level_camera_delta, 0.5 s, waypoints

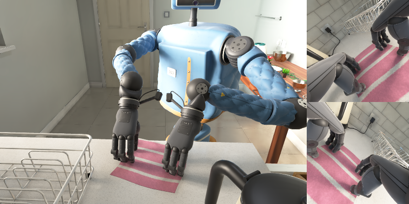R -69 420 514, 4 100 -2, -21 -1 -98, 39, tips 17 19 124, 26 75 125, 6 75 124, -15 75 121. L 59 420 468, -4 100 2, 45 0 89, 40, tips 17 -18 124, 26 -75 125, 6 -74 124, -15 -75 121. Camera 1346, 0 43 90, 100 1 0

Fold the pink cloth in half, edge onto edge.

R500503500500500500485t500507500i499489500m500492501r500491500 L500504501500500500484t500492500i499510500m500508500r500509500
